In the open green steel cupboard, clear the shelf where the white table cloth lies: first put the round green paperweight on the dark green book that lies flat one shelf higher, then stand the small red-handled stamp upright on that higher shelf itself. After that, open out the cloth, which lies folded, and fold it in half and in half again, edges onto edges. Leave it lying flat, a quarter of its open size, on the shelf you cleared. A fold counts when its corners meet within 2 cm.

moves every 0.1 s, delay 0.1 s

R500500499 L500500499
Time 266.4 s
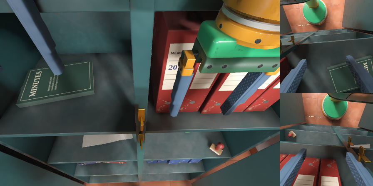C551 R531552280500600500400500497080e575506257 L466534288500600501400500498080e444500248 E498551

E508495
E529483
L500500498 E560466
R500500498 E593447
E620431
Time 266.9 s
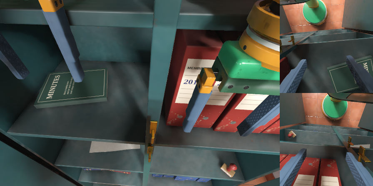C546 R539554275500600500401500513080e578508245 L475536292500600501401500513080e448502256 E507546

E640419
E649414
E648415
E635422
E613435
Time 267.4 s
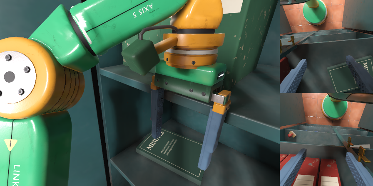C521 R562565236500600500437500577080e571518187 L528546292501600500437500578080e483512285 E551521

E582453
E547473
hold
hold
hold
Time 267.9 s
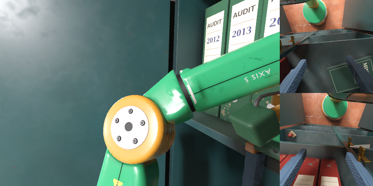C509 R562570216500600500468500595080e554524167 L550552280501600500468500595080e506518289 E571509

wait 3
E498501
E483507
E456518
E423531
E392544
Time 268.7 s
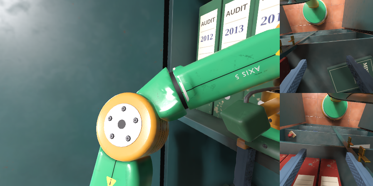C510 R563569219500600500462500592080e557523170 L546551283501600500462500592080e502517289 E568510

E369554
E354560
E351561
E359557
E379549
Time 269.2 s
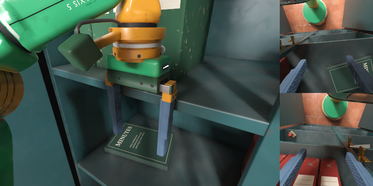C525 R556563252500600500416500554080e579516209 L506545295501600500416500554080e466511275 E533524

E408538
E443523
hold
hold
hold
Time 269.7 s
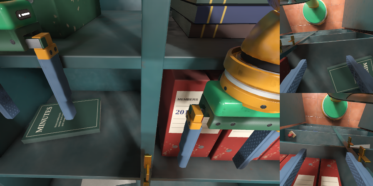C538 R533557276500600500400500501080e576511252 L468539286500600501400500502080e445505248 E501537

hold
hold
hold
R502500492501502502500 L500502489500499499500
R505501487502504505500 L500504479501499497500e480504488
R507501487502507507500e522512494 L499507476502497494500e468510488
